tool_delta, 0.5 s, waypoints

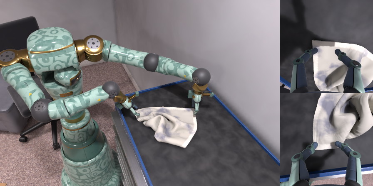R -23 652 629, 55 82 15, 26 0 -96, 32, tips 0 -22 96, 0 21 96. L 222 650 634, 0 100 0, -4 0 -100, 32, tips 0 22 96, 0 -21 97. Camera 1646, -1 66 75, 100 2 0

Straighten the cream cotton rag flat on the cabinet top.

R486500521500501500485t500510497i500486496 L498501526500500499486t500490497i500515495
